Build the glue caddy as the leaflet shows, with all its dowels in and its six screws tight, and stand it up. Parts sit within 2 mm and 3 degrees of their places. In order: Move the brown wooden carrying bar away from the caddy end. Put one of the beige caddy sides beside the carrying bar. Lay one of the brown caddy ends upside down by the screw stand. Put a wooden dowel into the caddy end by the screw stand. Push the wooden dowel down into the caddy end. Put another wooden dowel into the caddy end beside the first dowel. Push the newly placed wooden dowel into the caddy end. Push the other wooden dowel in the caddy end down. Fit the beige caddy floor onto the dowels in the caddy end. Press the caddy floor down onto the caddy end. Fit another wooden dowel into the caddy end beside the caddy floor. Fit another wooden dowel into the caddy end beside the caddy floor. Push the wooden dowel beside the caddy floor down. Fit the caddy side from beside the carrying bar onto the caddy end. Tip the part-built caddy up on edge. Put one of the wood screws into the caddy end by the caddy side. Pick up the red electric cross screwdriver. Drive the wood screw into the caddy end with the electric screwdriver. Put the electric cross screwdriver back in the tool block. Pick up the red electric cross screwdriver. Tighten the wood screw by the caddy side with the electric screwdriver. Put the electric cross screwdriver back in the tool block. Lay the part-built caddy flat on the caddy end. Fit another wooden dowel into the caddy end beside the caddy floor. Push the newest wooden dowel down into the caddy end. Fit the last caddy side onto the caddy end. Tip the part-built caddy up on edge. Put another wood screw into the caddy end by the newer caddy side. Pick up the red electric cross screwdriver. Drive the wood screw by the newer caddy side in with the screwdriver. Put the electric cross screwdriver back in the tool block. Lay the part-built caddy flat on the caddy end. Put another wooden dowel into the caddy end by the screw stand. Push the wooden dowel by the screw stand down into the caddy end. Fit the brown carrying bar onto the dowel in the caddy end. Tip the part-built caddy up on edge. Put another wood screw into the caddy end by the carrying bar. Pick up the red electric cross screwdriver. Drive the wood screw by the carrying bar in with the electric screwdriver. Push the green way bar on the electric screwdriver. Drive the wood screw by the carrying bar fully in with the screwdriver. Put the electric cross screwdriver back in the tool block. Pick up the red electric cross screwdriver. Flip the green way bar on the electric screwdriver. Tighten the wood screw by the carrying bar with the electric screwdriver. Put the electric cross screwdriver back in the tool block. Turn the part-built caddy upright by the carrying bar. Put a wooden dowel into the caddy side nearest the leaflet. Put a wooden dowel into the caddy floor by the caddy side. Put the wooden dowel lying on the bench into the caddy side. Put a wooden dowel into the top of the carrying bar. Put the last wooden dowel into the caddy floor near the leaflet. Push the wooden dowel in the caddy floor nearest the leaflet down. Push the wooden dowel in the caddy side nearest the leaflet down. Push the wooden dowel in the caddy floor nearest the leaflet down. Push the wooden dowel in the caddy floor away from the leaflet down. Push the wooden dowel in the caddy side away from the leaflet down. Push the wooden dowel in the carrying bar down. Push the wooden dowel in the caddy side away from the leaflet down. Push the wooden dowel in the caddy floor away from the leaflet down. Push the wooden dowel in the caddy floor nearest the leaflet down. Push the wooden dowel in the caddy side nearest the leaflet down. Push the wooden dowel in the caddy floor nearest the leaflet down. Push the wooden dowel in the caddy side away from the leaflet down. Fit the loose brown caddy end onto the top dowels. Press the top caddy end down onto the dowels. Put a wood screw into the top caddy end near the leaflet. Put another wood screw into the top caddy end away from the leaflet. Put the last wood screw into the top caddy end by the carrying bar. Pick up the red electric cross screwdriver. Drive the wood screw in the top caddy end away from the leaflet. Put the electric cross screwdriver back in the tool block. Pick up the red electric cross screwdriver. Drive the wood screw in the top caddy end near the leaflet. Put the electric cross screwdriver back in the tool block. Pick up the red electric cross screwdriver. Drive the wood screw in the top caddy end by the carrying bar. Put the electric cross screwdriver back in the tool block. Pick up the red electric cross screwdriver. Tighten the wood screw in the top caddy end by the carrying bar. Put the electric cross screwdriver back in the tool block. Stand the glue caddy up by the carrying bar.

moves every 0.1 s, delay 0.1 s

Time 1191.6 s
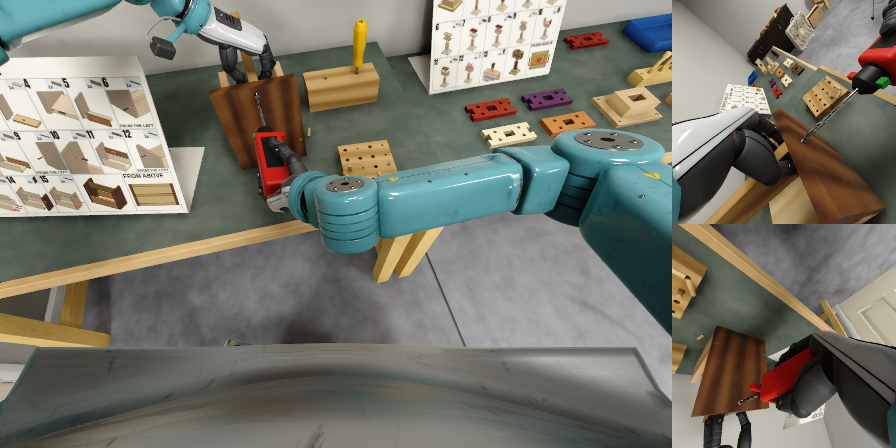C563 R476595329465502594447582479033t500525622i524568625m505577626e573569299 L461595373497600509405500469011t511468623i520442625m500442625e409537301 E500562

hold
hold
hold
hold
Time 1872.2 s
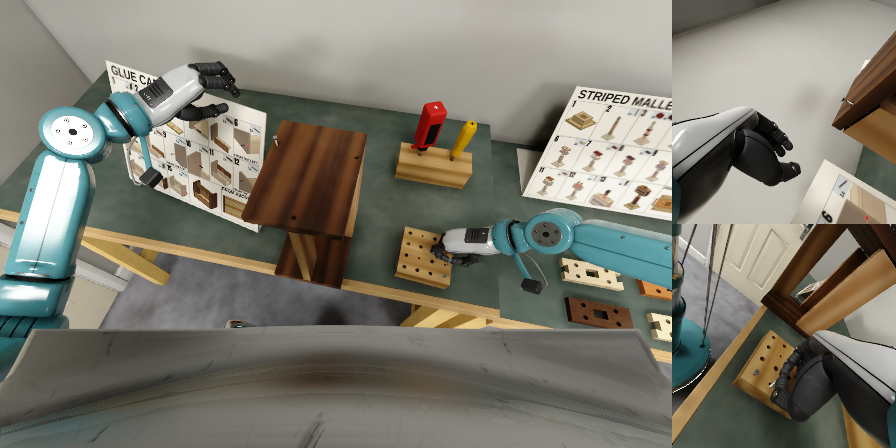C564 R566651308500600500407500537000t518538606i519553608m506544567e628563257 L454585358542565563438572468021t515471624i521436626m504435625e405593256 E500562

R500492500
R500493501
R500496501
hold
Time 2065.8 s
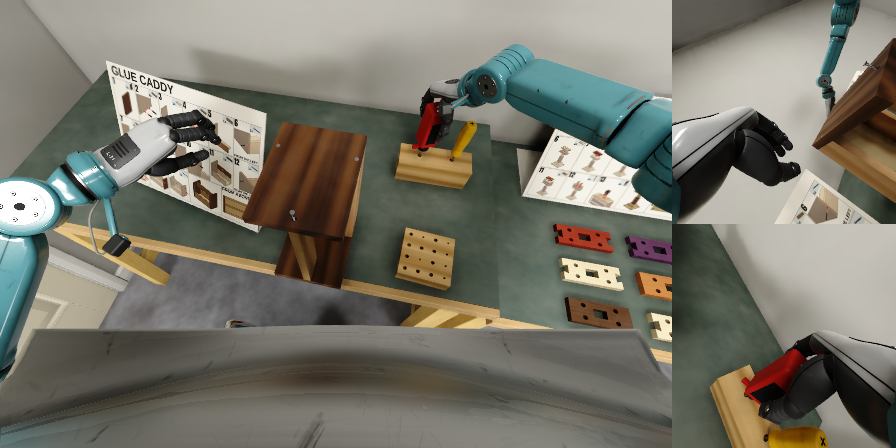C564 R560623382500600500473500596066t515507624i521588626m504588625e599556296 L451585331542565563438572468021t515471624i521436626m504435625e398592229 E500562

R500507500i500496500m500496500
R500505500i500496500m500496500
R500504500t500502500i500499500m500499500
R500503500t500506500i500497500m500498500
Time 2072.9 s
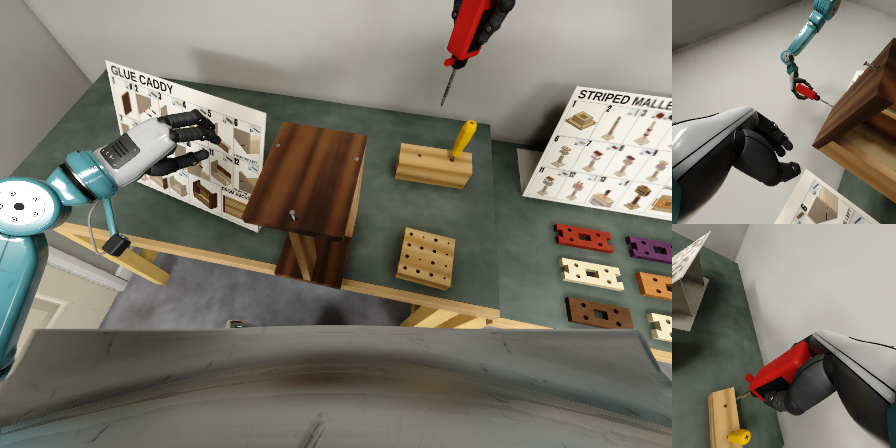C564 R558562374500600500449500586035t516521624i522572625m505572625e608529295 L451585330542565563438572467021t515471624i521436626m504435625e397592228 E500562

R485484480499495500500
R481490477500495500500
R478492475500495500500
R476491475500494500500
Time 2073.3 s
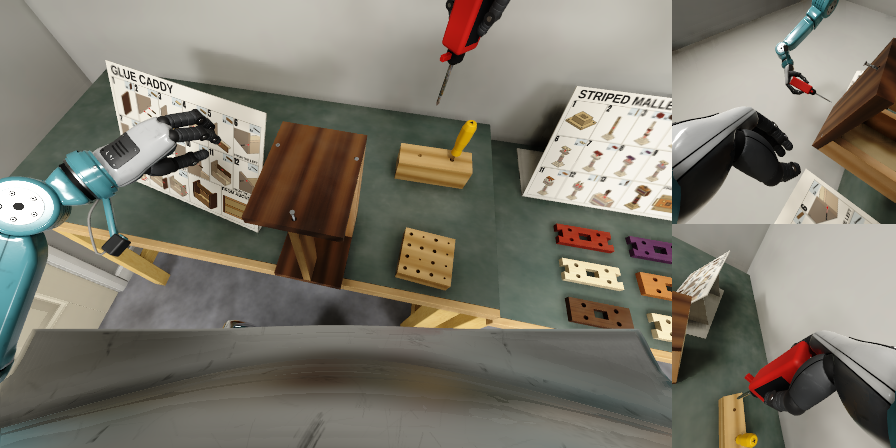C564 R550557365501600500443500582035t516521624i522572625m505572625e610527293 L451585330542565563438572468021t515471624i521436626m504435625e397592229 E500562

R475490475500494500500
R476491474499495501500
R477491474499495501500
R477492473500495500500
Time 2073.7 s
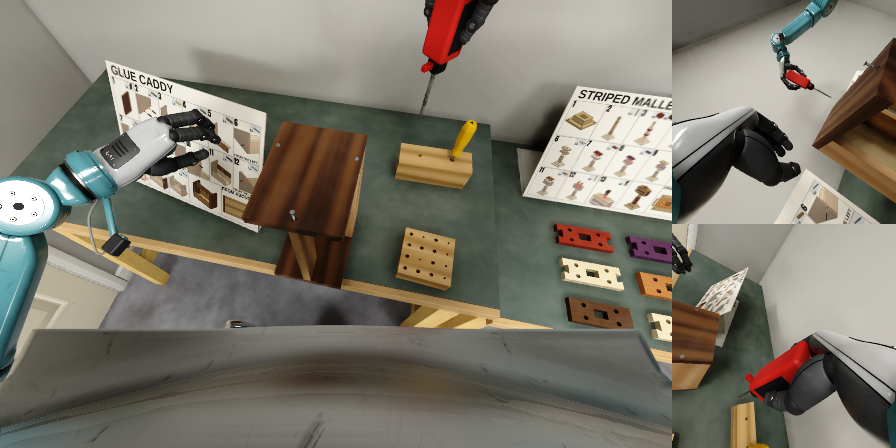C564 R541553355500600500437500578035t516521624i522572625m505572625e610526293 L451585330542565563438572468021t515471624i521436626m504435625e397592229 E500562

R475493472500494500500e498493501
R475494472499494500500e496492502
R476494472499495500500
R476493473500495501500
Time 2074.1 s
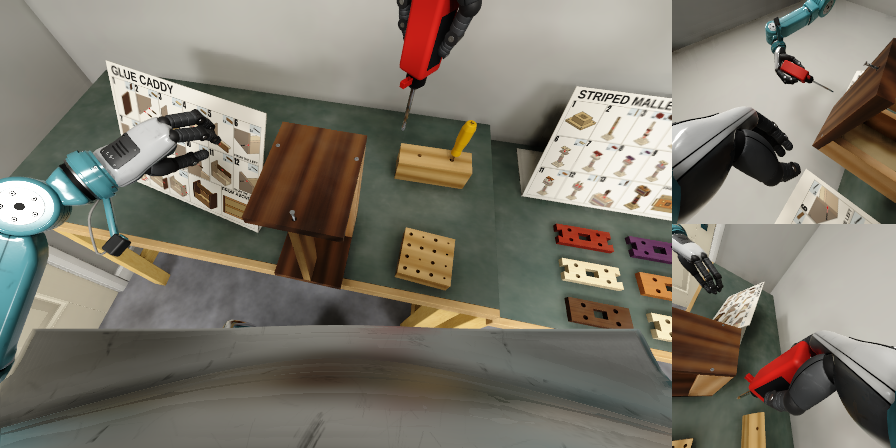C564 R530551342500600500430500571035t516521624i522572625m505572625e609523294 L451585331542565563438572468021t515471624i521436626m504435625e398592228 E500562

R477493474500495501500
R477492474499495500500
R477492474499494500500
R478491474500494500500
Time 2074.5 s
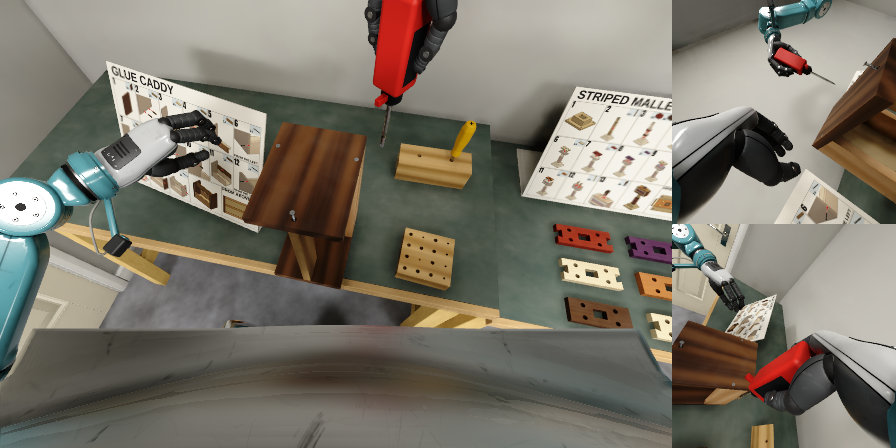C564 R520548330500600500425500566035t516521624i522572625m505572625e605521296 L451586331542565563438572467021t515471624i521436626m504435625e398592228 E500562

R478491474500495500500 L500500500
R478491474500495500500
R477492475500495500500e486488506
R477493474499494500500
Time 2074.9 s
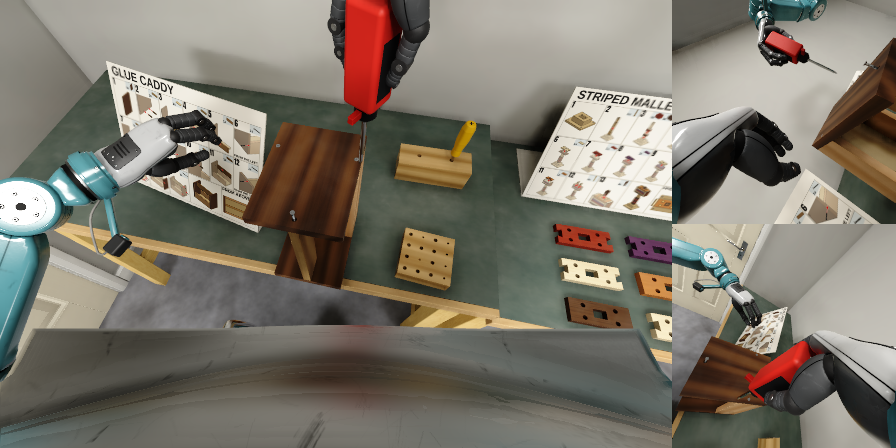C564 R510545319500600500420500560035t516521624i522572625m505572625e599517299 L451586331542565563438572468021t515471624i521436626m504435625e398592229 E500562

R476496474499494501500
R475500477500494501500
R473503480500494500500
R470506482500494500500
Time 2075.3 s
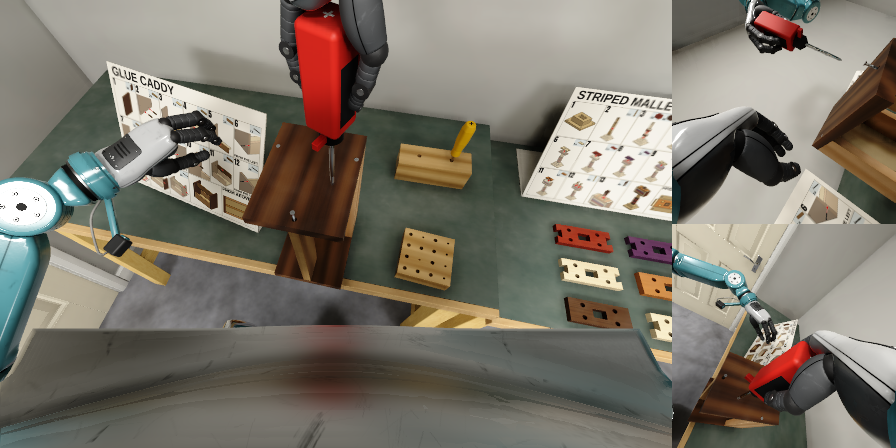C562 R494546308500600500415500553035t516521624i522572625m505572625e585516301 L446587330542565563438572468021t515471624i521436626m504435625e392593228 E500562

R471508485500494500500
R477508488500495500500
R483506492500497501500
R488504495500498501500
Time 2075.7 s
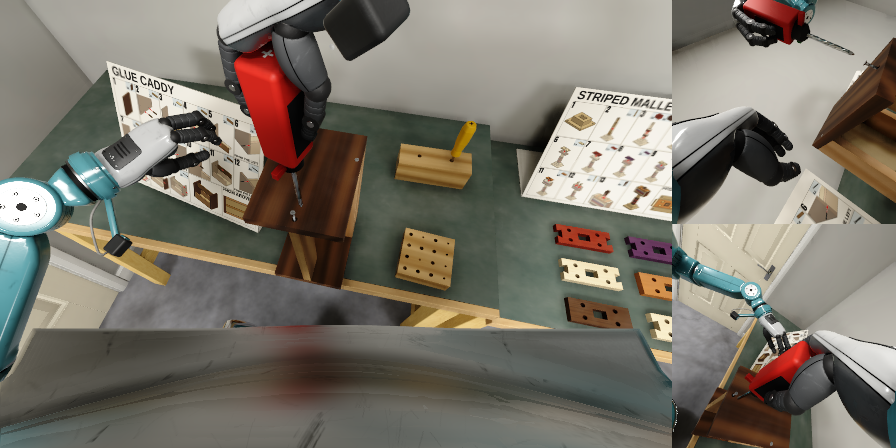C562 R484550303500600500412500547035t516521624i522572625m505572625e576517304 L446587330542565563438572468021t515471624i521436626m504435625e393593228 E500562

R493503497
R497501499500499500500
hold
hold
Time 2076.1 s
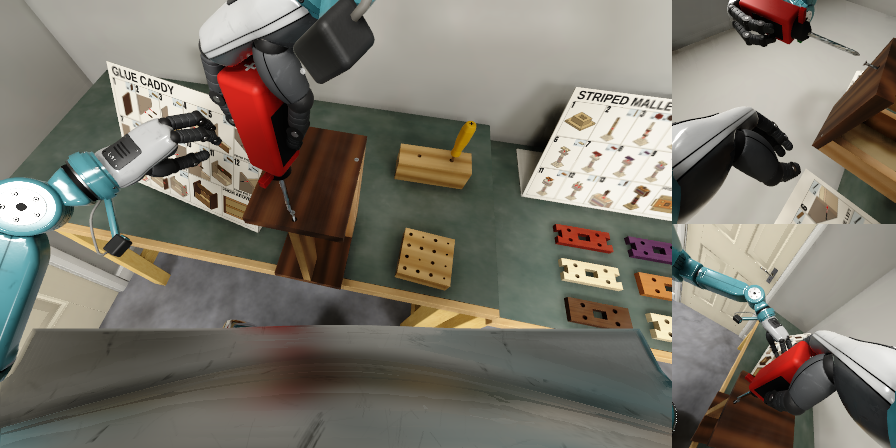C562 R482551302500600500411500545035t516521624i522572625m505572625e574517305 L446587330543565563438572468021t515471624i521436626m504435625e392593228 E500562

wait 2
R500501501
R500502502
R500503503
R500503502
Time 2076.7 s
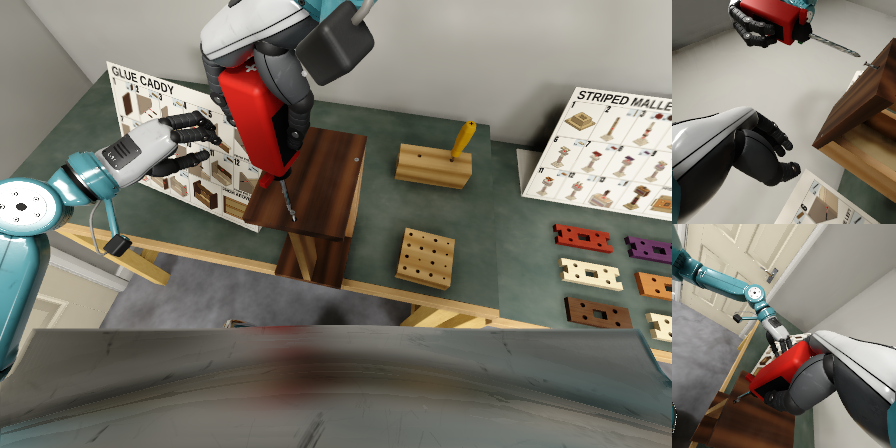C562 R482551302500600500411500545035t516521624i522572625m505572625e574518305 L446587330543565563438572468021t515471624i521436626m504435625e392593228 E500562

R500503501
R500502501
hold
hold
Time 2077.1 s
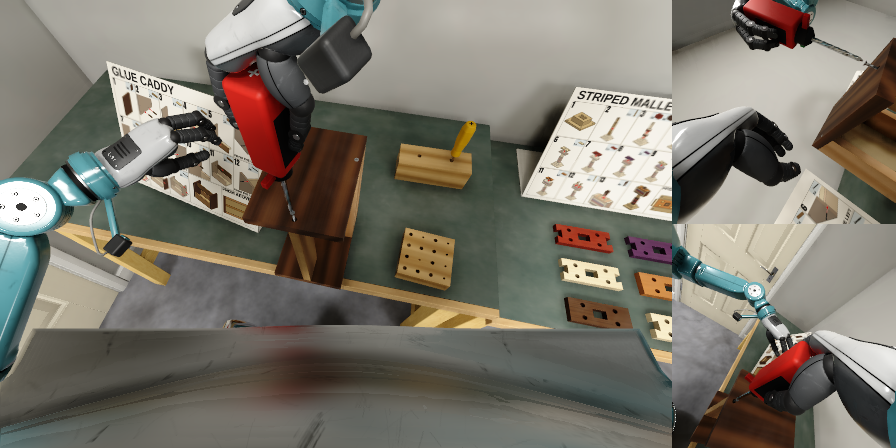C564 R487552305500600500411500545035t516521624i522572625m505572625e579518307 L451586331542565563438572468021t515471624i521436626m504435625e398592229 E500562

R500499500
hold
Rt505535488i498476492
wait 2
R500500500
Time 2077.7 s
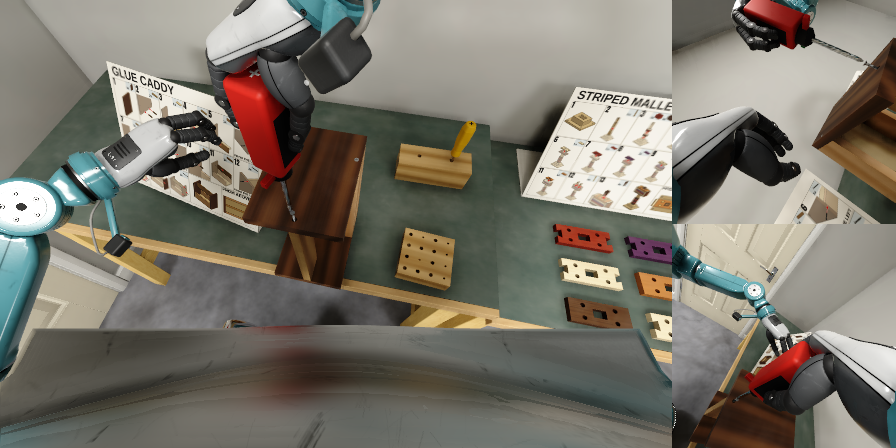C564 R487552305500600500411500545035t518521624i521572625m504571625e579518307 L451586331542565563438572468021t515471624i521436626m504435625e398592229 E500562

R500500501
hold
hold
hold
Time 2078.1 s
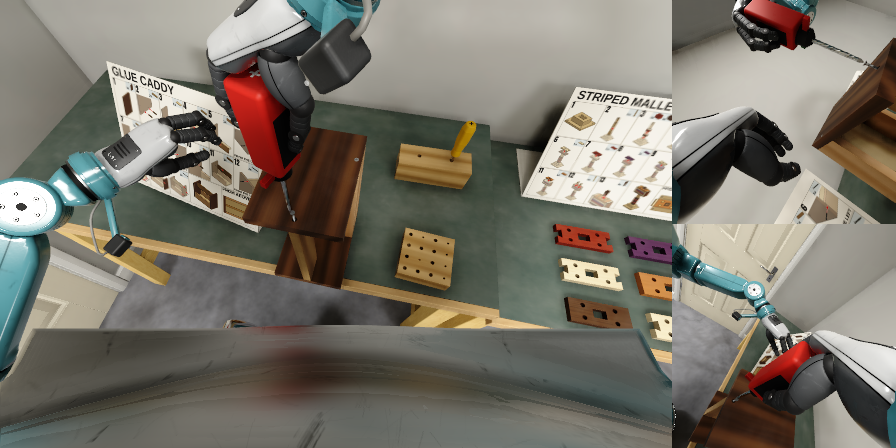C562 R482553304500600500411500545035t518521624i521572625m504571625e575519305 L446587330543565563438572468021t515471624i521436626m504435625e392593228 E500562

Rt502536487
hold
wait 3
R501499500
hold
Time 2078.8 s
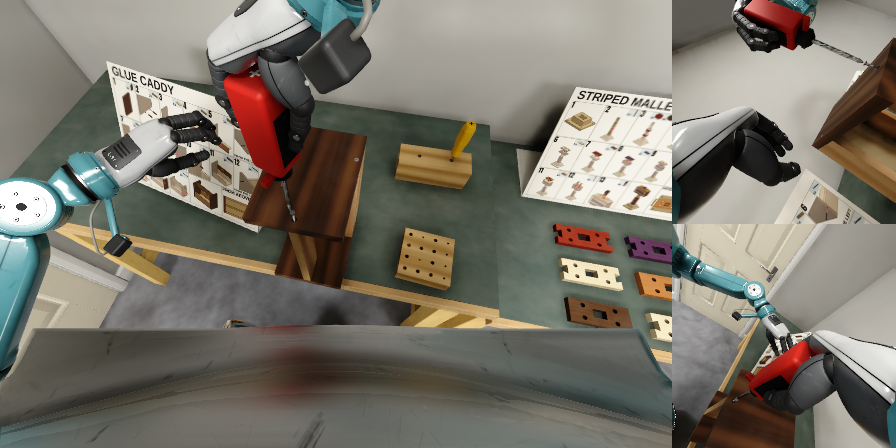C564 R487552305500600500411500545035t517521624i521572625m504571625e580518307 L451586331542565563438572468021t515471624i521436626m504435625e398592229 E500562

hold
Rt501536487
hold
hold
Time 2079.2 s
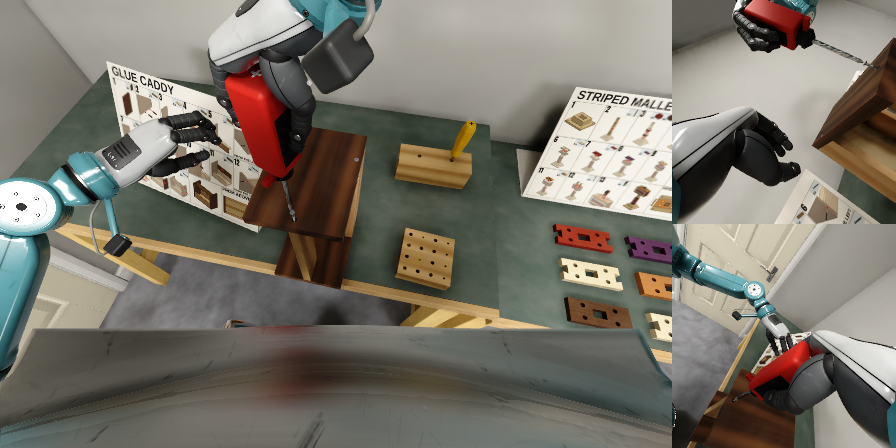C564 R487552305500600500411500545035t517521624i521572625m504571625e580518307 L451586331542565563438572468021t515471624i521436626m504435625e398592229 E500562

R500500500t504544481i499470489m500484494
R500501500t504546479i499468488m500483494
R500502500t505547478i498468487
R500502500
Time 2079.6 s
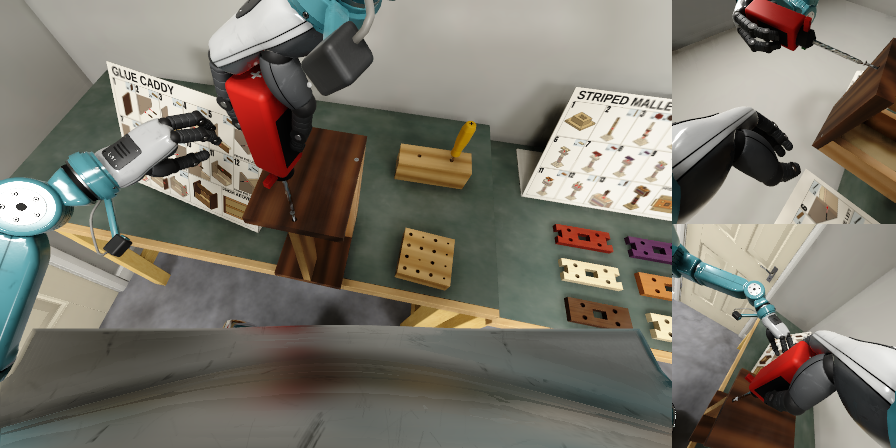C564 R487553305500600500411500545035t515521624i525571625m504571625e580518307 L451586331542565563438572468021t515471624i521436626m504435625e398592229 E500562

R500503500
R500503501
hold
hold
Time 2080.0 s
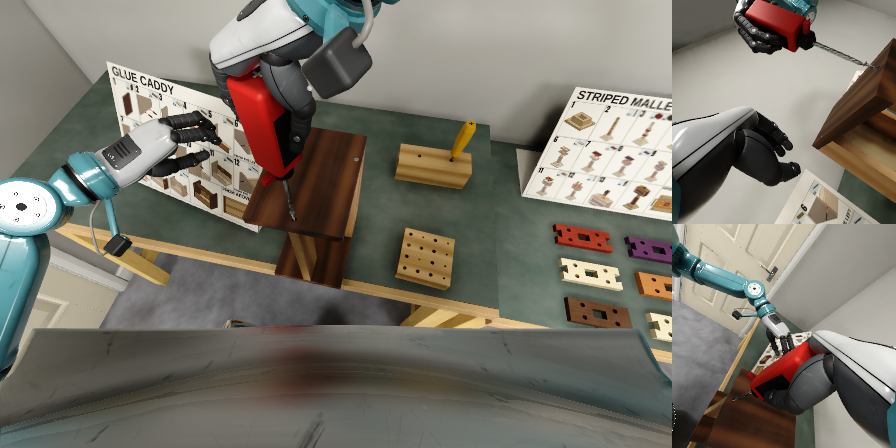C562 R482554304500600500411500545034t517522624i516572625m502570625e575520305 L446587330543565563438572468021t515471624i521436626m504435625e392593228 E500562

Rt502546479
hold
hold
hold
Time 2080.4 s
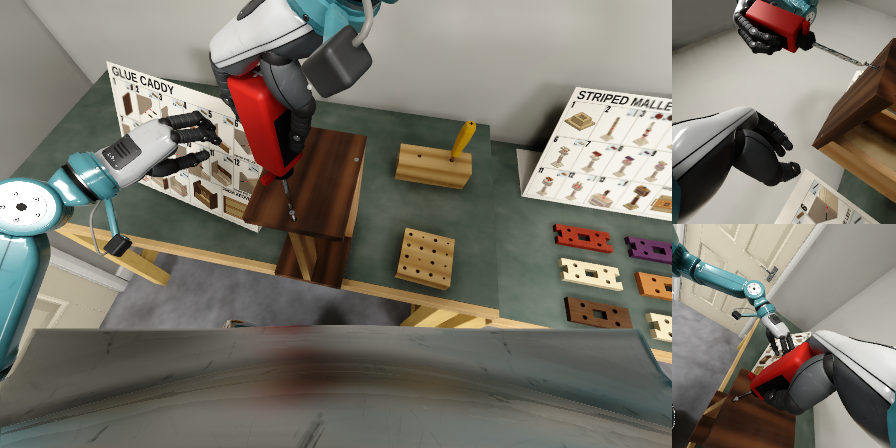C562 R482554304500600500411500545034t517521624i516572625m502570625e575520305 L446587330543565563438572468021t515471624i521436626m504435625e392593228 E500562

Rt501547478i504467487
hold
hold
Rt506546479i494471488m500481493
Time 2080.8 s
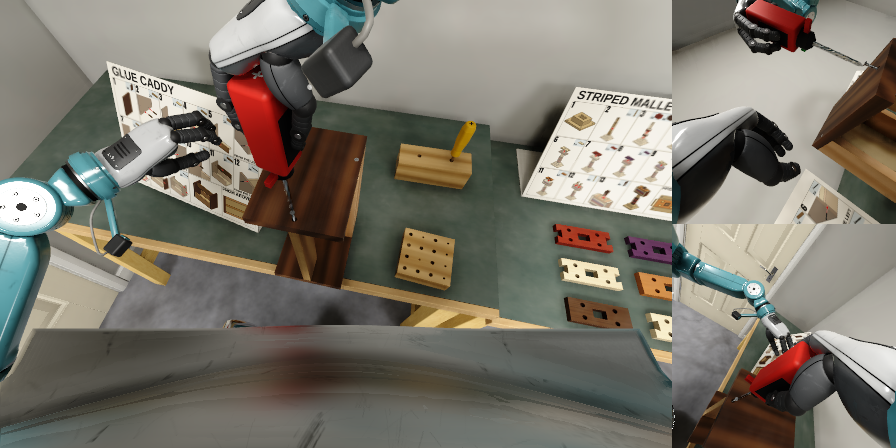C562 R482554304499600500411499545034t511522624i527569625m505573625e575520305 L446587330543565563438572468021t515471624i521436626m504435625e392593228 E500562

Rt509546479m499480492
Rt512546479
hold
hold
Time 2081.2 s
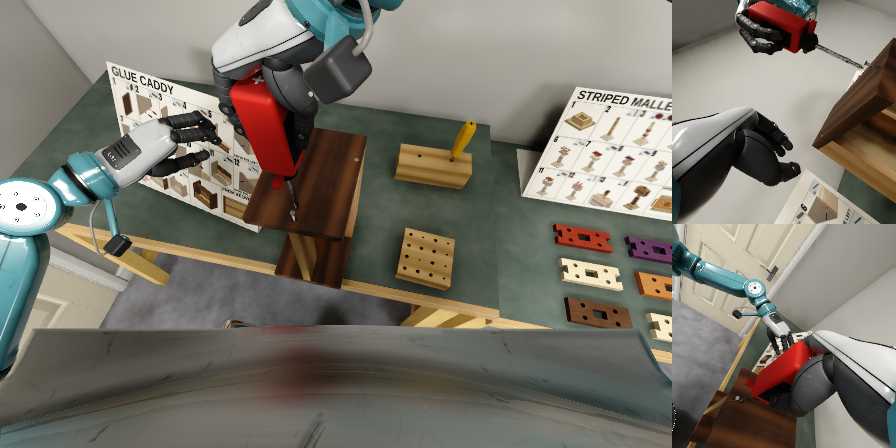C564 R487554305500600500411500545035t510522624i524570625m505573625e580519307 L451586331542565563438572468021t515471624i521436626m504435625e398592228 E500562

R500500499t512547479i496470488
hold
R500501499e501496499
R500501499e501497499
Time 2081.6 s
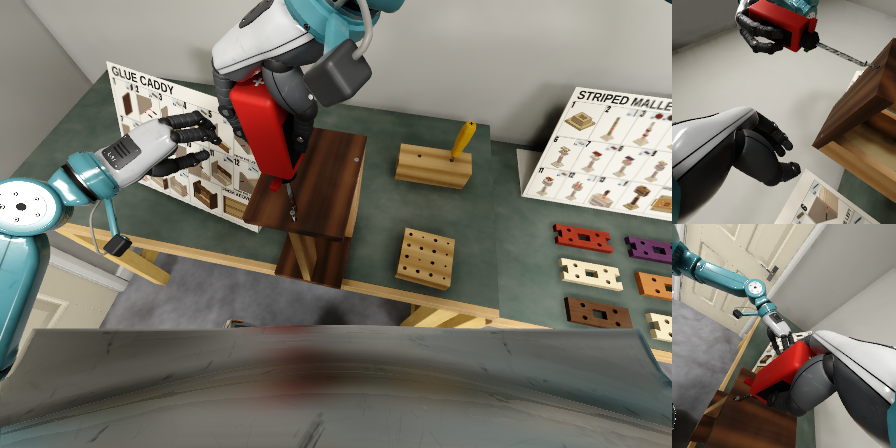C564 R487554305500600500411500545035t512521624i528569625m506573625e580519307 L451586331542565563438572468021t515471624i521436626m504435625e398592228 E500562

R500501500t512547478
R500502500
R499503500
Rt512548478i492470487
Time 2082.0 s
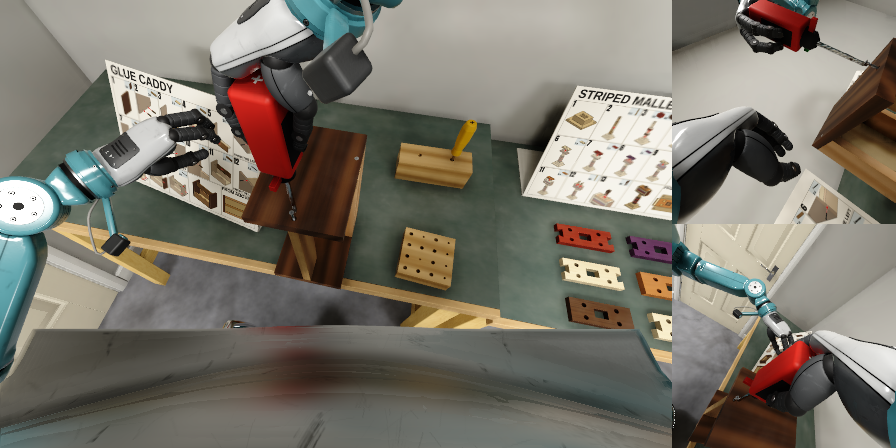C564 R487553305500600500411500545035t513521624i528569625m506572625e580517307 L451585331542565563438572467021t515471624i521436626m504435625e397592229 E500562

hold
hold
Rt512548478i493469487
hold
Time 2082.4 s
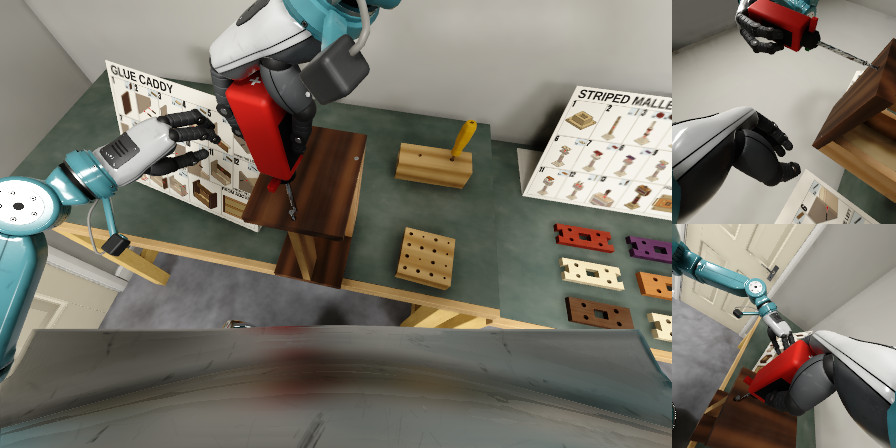C563 R487554305501600500410501545035t515521624i526570625m506571625e580517307 L451585331542565563438572468021t515471624i521436626m504435625e397592229 E500562

Ri492468486m499483494
Rt511547477i485466484m500489496
Rt512544478i486462482m501495499
Rt505543479i493459482m502498500
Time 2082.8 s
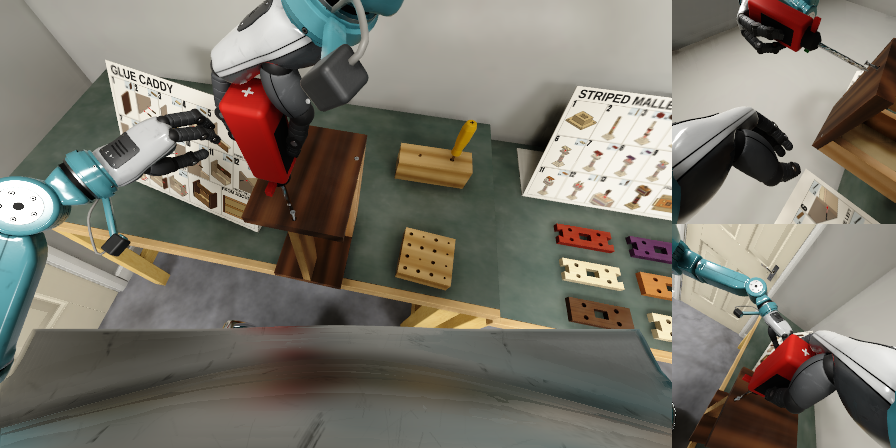C563 R487554305500600500411500545027t524525624i526575626m503559621e580518307 L451585330542565563438572468021t515471624i521436626m504435625e397592229 E500562

hold
R501500499t498543479i497459483m501502501
hold
R500501500
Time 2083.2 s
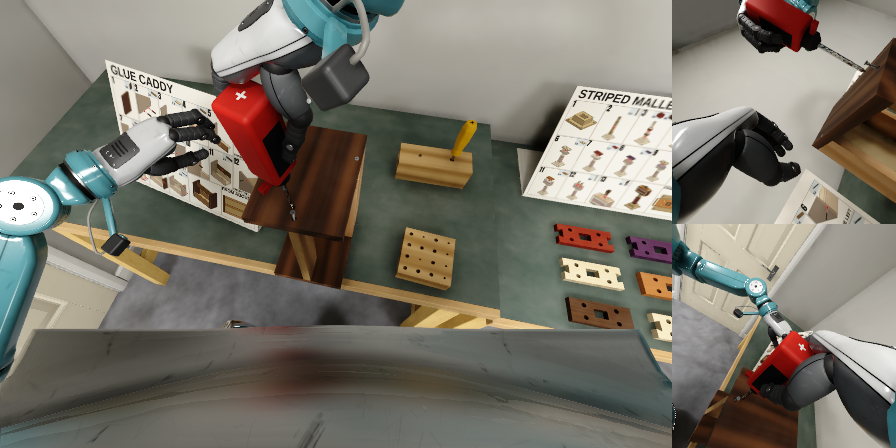C564 R487554305500600500411500545026t526525624i523575626m503558621e580518307 L451585330542565563438572468021t515471624i521436626m504435625e397592229 E500562

R500501500t497542479i499460483m502502501
R500502500
R500502500t495542479
hold
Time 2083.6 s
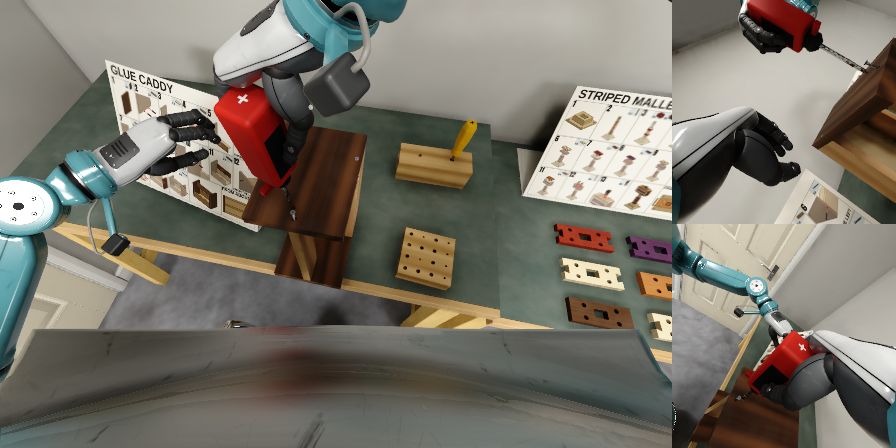C564 R487556305500600500411500545026t525526624i522575626m503559621e580519307 L451585330542565563438572468021t515471624i521436626m504435625e397592229 E500562

hold
Rt496542479m502501501
hold
hold
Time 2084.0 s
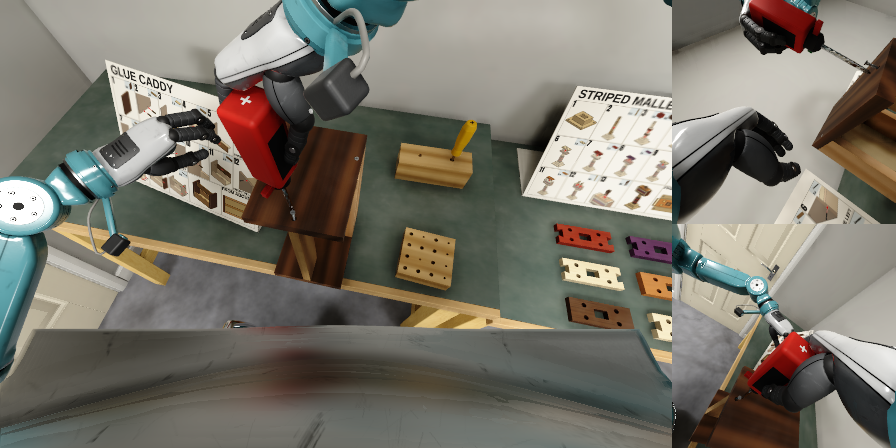C564 R487556305500600500411500545027t523526624i523575626m503560622e580519307 L451585330542565563438572468021t515471624i521436626m504435625e397592229 E500562

R501497499t496542479
R501495499
R500493500
R500492500
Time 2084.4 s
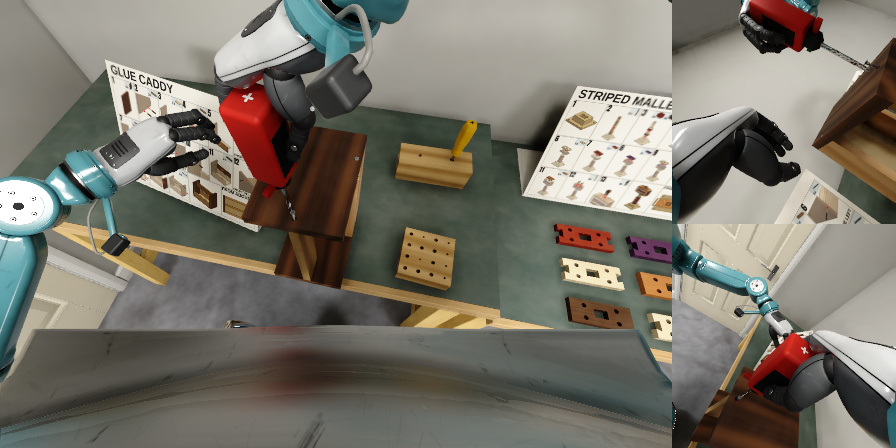C564 R487555304500600500411500545027t520526624i524575626m503561622e580518307 L451585330542565563438572468021t515471624i521436626m504435625e397592229 E500562

R500490500
R500488500
R500487500t499541480i496459483
R500487499
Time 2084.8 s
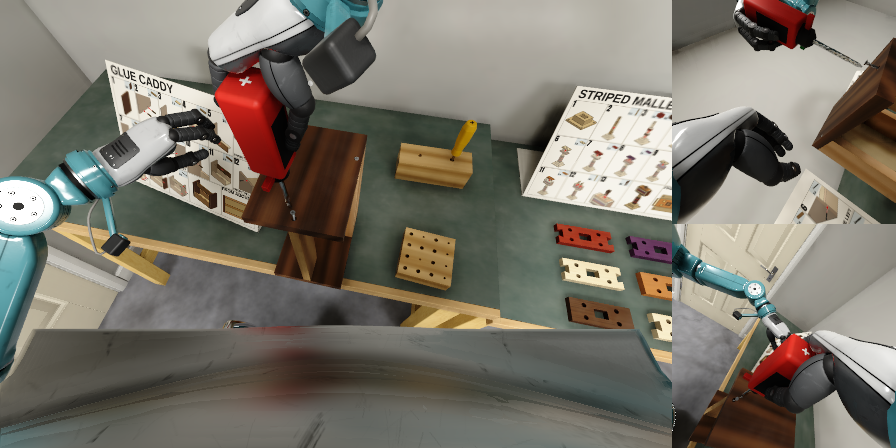C564 R487550305500600500411500545027t518526624i524575626m503562622e580516306 L451585330542565563438572468021t515471624i521436626m504435625e397592229 E500562

R500487500
R500487500
R500489500
R500491500
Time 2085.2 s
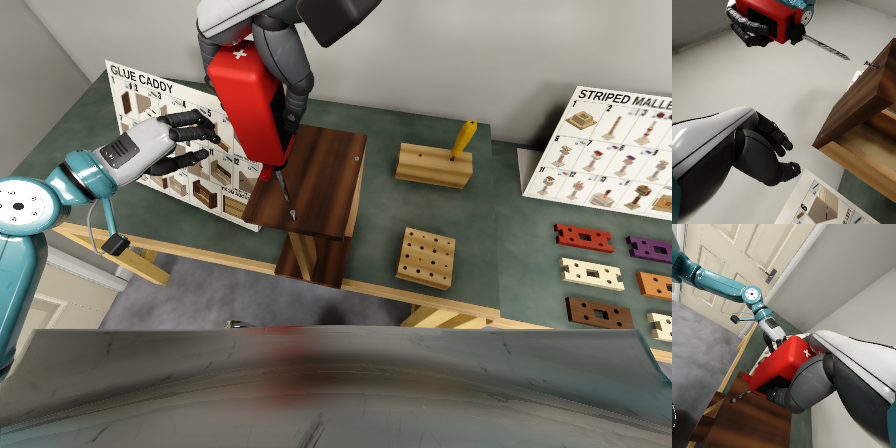C564 R487546305500600500411500545028t515526624i525575626m503563622e580514306 L451585330542565563438572468021t515471624i521436626m504435625e397592229 E500562

R500494500i495459482m503496500
hold
hold
hold
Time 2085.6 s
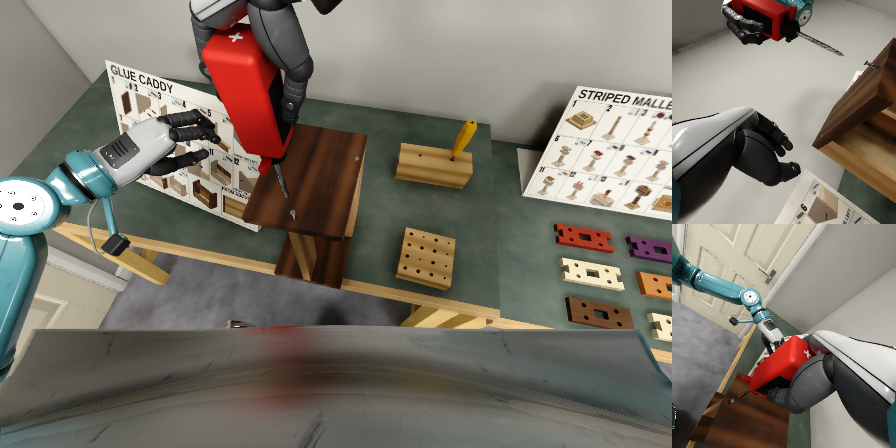C564 R487544305500600500411500545028t515526624i525575626m503564623e579512306 L451585330542565563438572468021t515471624i521436626m504435625e397592229 E500562

R505499505500501500500
R510499511500502500500
R517498517500504500500t505541480
R522498521500505500500
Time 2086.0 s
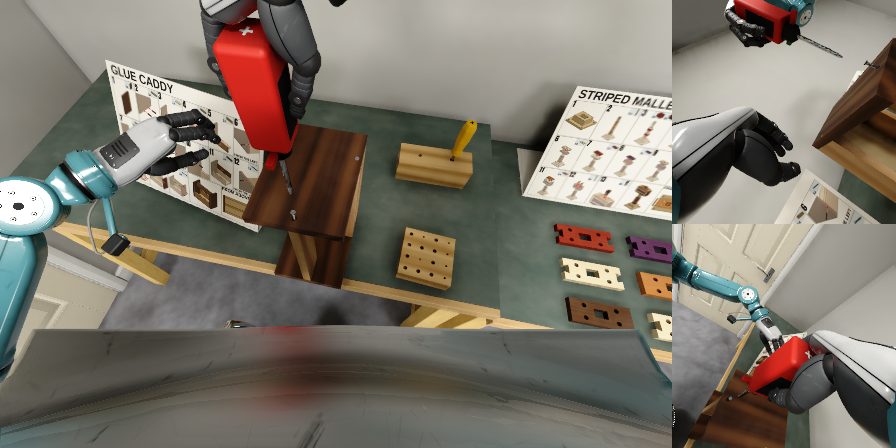C563 R490544307500600500411500546028t513526623i525575626m503564624e581513305 L451585330542565563438572468021t515471624i521436626m504435625e397592229 E500562

R523500523499505500500
R523502524499505500500
R524502524500505500500t506541480
R526500523501505500500e521504492
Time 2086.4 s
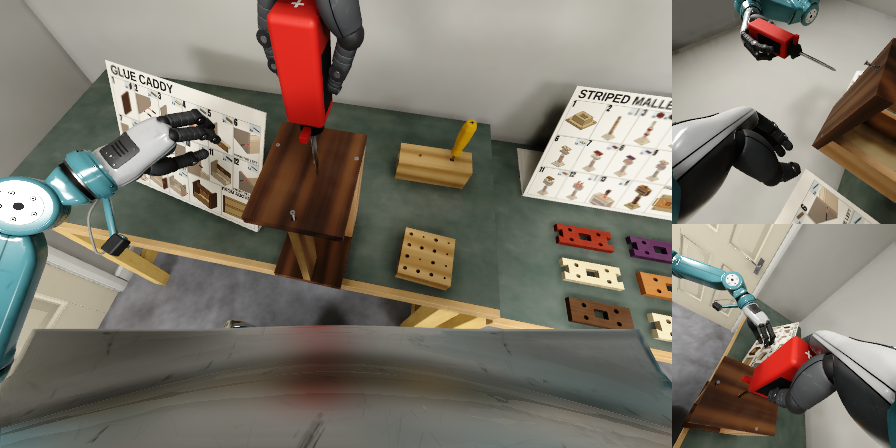C564 R500544318500600499415500553028t513526623i525575626m503564624e592517303 L451585331542565563438572468021t515471624i521436626m504435625e397592229 E500562

R526499521500505500500e518501492
R525499521500505500500e517502492
R524498522500505500500t507541480i495459482
R525498523500505499500
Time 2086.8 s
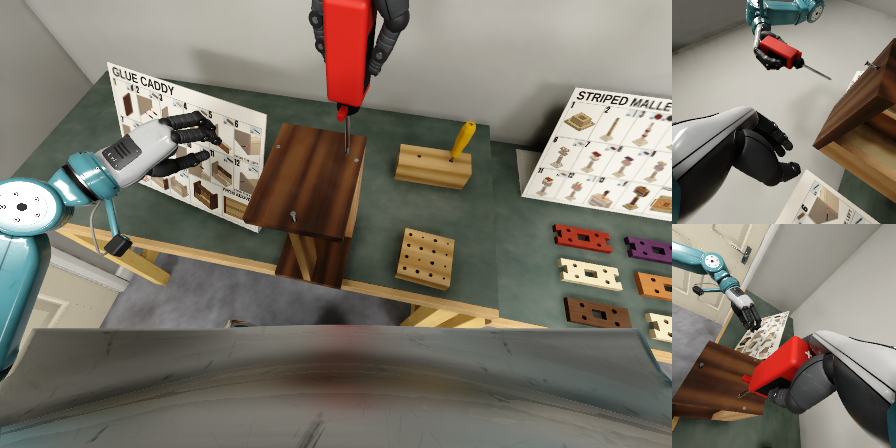C562 R505547325500600500419500559028t514526624i525575626m503564624e593520298 L446587330543565563438572468021t515471624i521436626m504435625e392593228 E500562

R525497523500505500500
R524498522500505500500
R524498523500505500500
R524499524501505500500
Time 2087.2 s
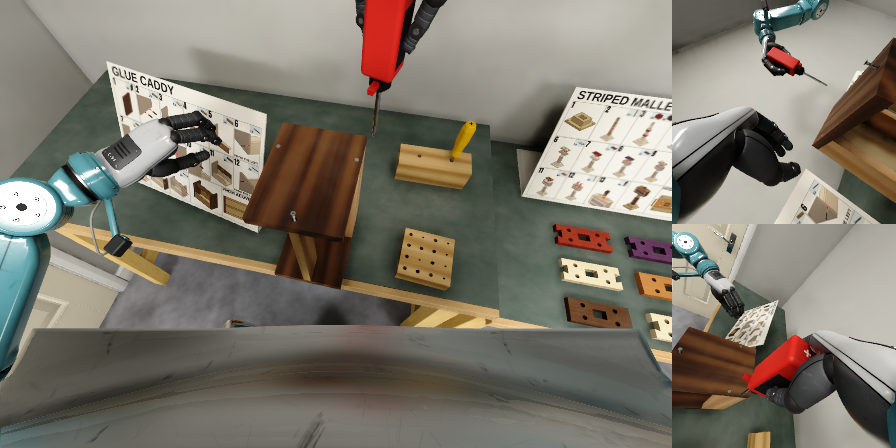C564 R521545336500600499423500564028t517526624i524575626m504563623e603520297 L451586331542565563438572468021t515471624i521436626m504435625e398592228 E500562

R523501524501505500500
R523502523500505500500
R521506520500506500500
R519512518500507500500
